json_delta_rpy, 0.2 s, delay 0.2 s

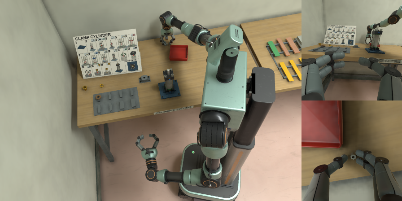R 435 -692 874, 0 0 -100, 98 19 -1, 19, tips 0 -18 145, 12 18 147, -12 18 147. L 422 93 921, 37 -92 10, -93 -37 0, 29, tips 0 24 129, 12 -23 131, -12 -23 131. Base. Camera 134 721 2317, 19 -52 -84, -97 -21 -9

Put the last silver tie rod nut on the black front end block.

{"right": {"rotation": {"roll": 0.2, "pitch": 0.0, "yaw": 0.5}, "grip": 0.14}}
